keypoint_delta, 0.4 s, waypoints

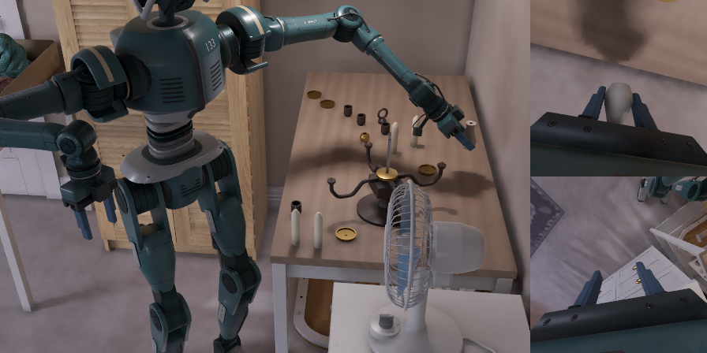R -384 859 1155, 7 100 -6, 58 1 81, 60. L 558 995 1697, 70 71 -9, 13 0 99, 45. Base. Camera 1940, -2 54 84, 100 3 0

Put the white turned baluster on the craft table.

R500499499500501501500500501 L501555502500500488497500498 B500500500
